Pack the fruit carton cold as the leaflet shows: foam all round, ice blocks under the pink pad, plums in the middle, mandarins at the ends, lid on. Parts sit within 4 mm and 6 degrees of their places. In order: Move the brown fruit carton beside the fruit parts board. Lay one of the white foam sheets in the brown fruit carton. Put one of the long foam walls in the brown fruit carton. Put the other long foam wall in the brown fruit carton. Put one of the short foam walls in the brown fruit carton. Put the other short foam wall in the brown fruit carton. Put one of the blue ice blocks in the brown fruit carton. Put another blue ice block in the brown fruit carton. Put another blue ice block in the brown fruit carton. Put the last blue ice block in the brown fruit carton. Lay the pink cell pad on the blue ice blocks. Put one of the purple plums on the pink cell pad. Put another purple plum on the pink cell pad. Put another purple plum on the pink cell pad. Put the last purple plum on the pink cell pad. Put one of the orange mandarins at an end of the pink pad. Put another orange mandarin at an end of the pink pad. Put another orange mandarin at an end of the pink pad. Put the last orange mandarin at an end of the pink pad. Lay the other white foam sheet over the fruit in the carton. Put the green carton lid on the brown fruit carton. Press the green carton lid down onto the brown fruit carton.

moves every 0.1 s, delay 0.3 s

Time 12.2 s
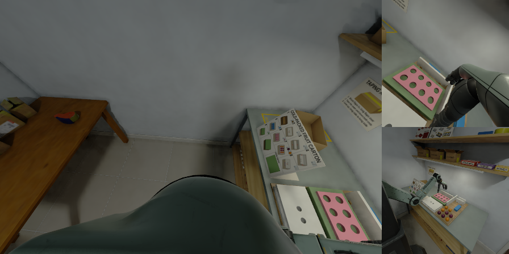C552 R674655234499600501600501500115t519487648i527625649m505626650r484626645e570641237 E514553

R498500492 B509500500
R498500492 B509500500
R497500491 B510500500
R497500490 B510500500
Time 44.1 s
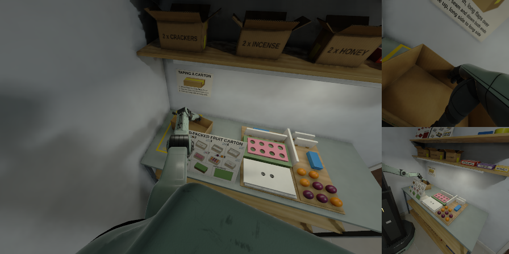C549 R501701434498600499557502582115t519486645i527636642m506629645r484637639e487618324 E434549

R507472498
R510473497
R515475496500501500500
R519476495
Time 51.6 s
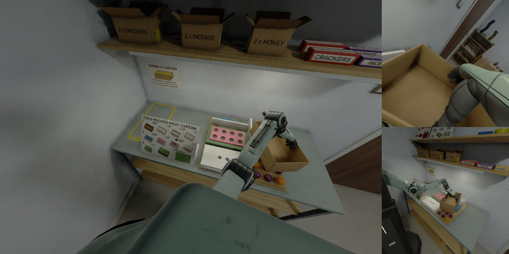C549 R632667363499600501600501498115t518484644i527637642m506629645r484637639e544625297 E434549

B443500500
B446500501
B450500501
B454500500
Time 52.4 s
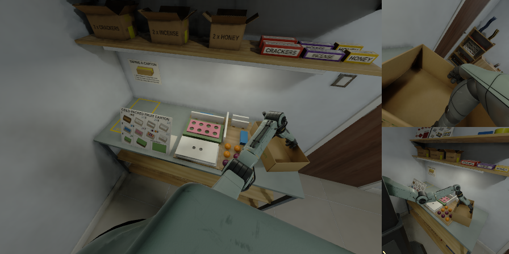C549 R632667363499600501600501498115t518484644i527637642m506629645r484637639e544625298 E434549

B480500501
B486500501
B493500500
hold
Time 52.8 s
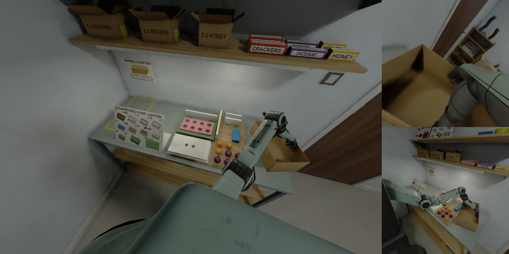C549 R632667363499600501600501498115t518484644i527637642m506629645r484637639e544625298 E434549

hold
hold
R499499500
hold
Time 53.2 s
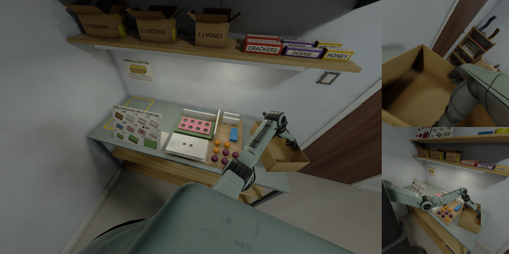C549 R632667363499600501600501498115t518484644i527637642m506629645r484637639e544625298 E434549

R499500501 B500500498
hold
R498499501500499500500 B500500497
R498499502 B500500496
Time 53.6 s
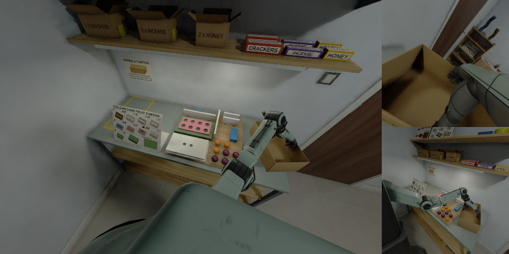C549 R632667363499600501600501498115t518484644i527637642m506629645r484637639e544625298 E434549

R498499502 B500500495
R497499502 B500500495
R495499503500499500500 B500500494
R495499504 B500500493
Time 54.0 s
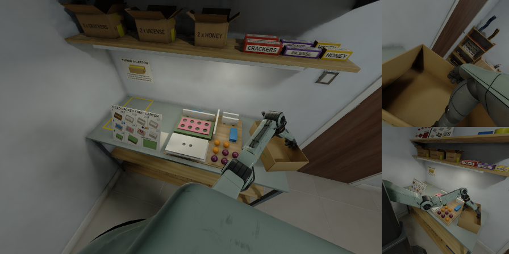C549 R632667364499600501600501499115t518484644i527637642m506629645r484637639e544625298 E434549

R495499504500499500500 B500500493
R494499505500499500500 B500500493
R493500506500498500500 B500500492
R493499506 B500500491
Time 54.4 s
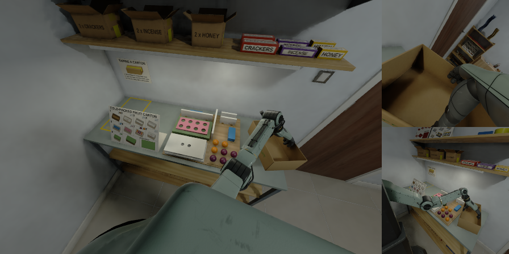C549 R630667365499600501600501500115t518484644i527637642m506629645r484637639e543625298 E434549

R492499506500499500500 B500500490
R491499507500498500500 B500500490
R490500507500498500500 B500500490
R490500507500498500500 B500500489
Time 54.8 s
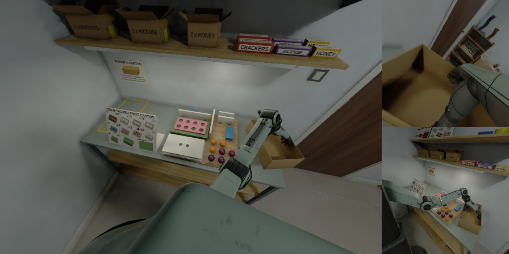C549 R627667368499600501600501502115t518484644i527637642m506629645r484637639e541626299 E434549

R490500508500498500500 B500500488
R489499509500498500500 B500500487
R488499509500498500500 B500500487
R487499509500498500500 B500500486
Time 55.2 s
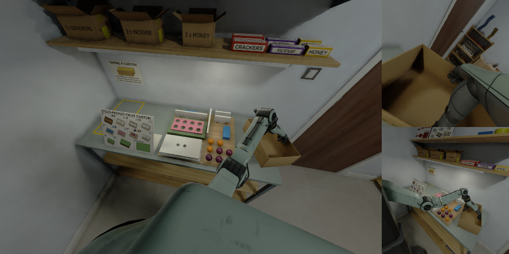C549 R623667371499600501600501505115t518484644i527637642m506629645r484637639e539626300 E434549

R486499509500497500500 B500500486
R486499510500497500500 B500500485
R485499510500497501500 B500500485
R485499510500497501500 B500500484
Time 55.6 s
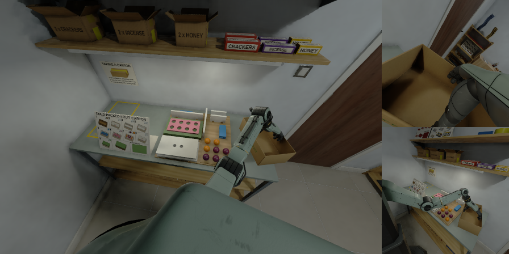C549 R618667375499600501600501508115t518484644i527637642m506629645r484637639e537627302 E434549

R484499511501497500500 B500500484
R483499511501497500500 B500500483
R482499511500497500500 B500500483
R482500511500497500500 B500500482
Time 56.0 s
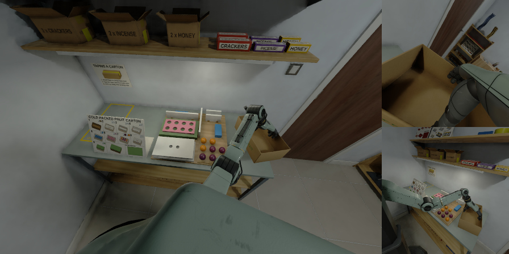C549 R611667380498600500599502513115t518484644i527637642m506629645r484637639e534628303 E434549

R482500511500496500500 B500500482
R481500511500496500500 B500500481
R479499511500496500500 B500500481
R479499511500497500500 B500500480
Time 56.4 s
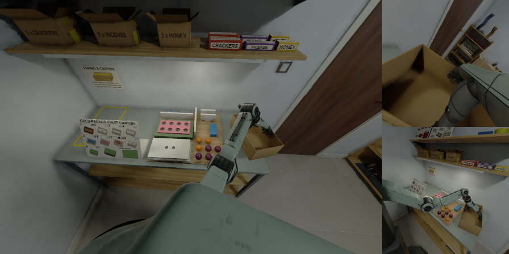C549 R604667385499600501598501517115t518484644i527637642m506629645r484637639e530629304 E434549

R478499512500497500500 B500500480
R478499511500496501500 B500500479
R477499511500495501500 B500500479
R477499511500496500500 B500500479
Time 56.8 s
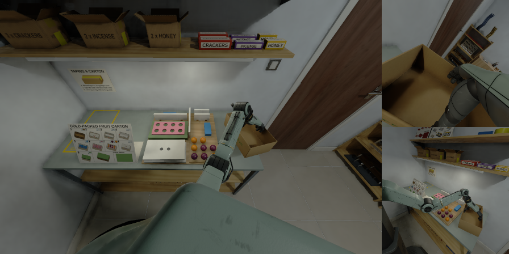C549 R595667390499600501597501523115t518484644i527637642m506629645r484637639e526630306 E434549

R475500511500496500500 B500500479
R475500510500496500500 B500500478
R475500510500496500500 B500500478
R475499510500496500500 B500500477
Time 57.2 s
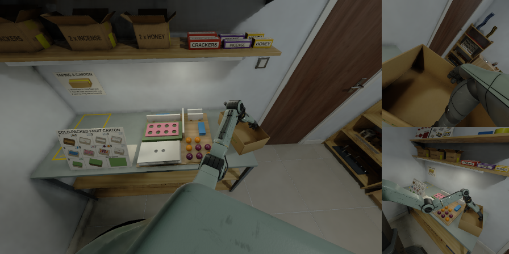C549 R585667396498600501596501529115t518484644i527637642m506629645r484637639e521631307 E434549

R473499510500495500500 B500500477
R473499510500495500500 B500500477
R472499510500496501500 B500500477
R472499508500496501500 B500500476
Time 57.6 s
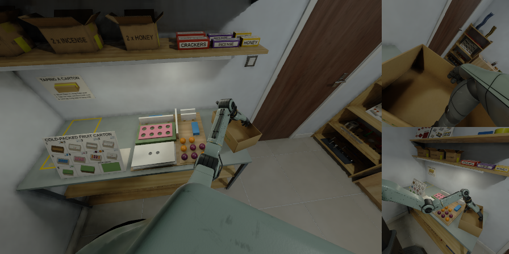C549 R574667400499600500594501535115t518484644i527637642m506629645r484637639e516632308 E434549

R472499508500495500500 B500500476
R471499508500495500500 B500500476
R470500508500495500500 B500500476
R470500507500495500500 B500500476
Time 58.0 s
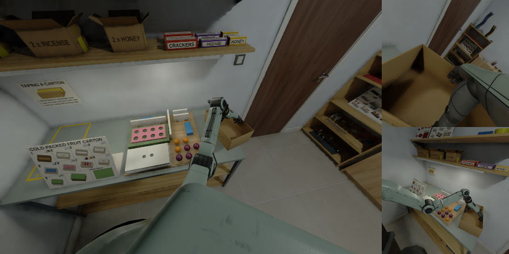C549 R561667405498600500591502541115t518484644i527637642m506629645r484637639e511633309 E434549

R470499506500495500500 B500500475
R470499506500495501500 B500500475
R470499505500495501500 B500500475
R469499505500495500500 B500500475
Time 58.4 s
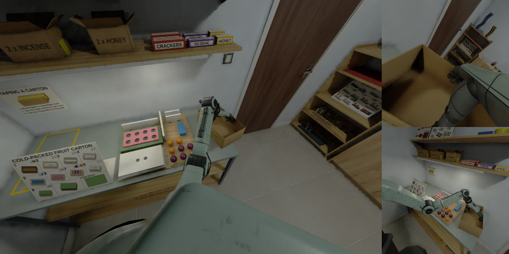C549 R549667408499600500588501548115t518484644i527637642m506629645r484637639e505635310 E434549

R468499505500496500500 B500500475
R468500504500496500500 B500500475
R468500503500495500500 B500500475
R468500502500494501500 B500500475
